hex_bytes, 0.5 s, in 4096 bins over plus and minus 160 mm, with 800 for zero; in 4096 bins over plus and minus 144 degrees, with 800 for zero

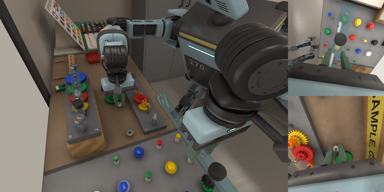R -81 433 440, 0 100 0, -93 0 -38, 16. L 132 286 155, 0 100 0, -93 0 -38, 29. Base. Camera 458, 3 66 75, 100 -5 0

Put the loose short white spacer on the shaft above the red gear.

83B69940F800800800EFF800800800800800800D6D800800800
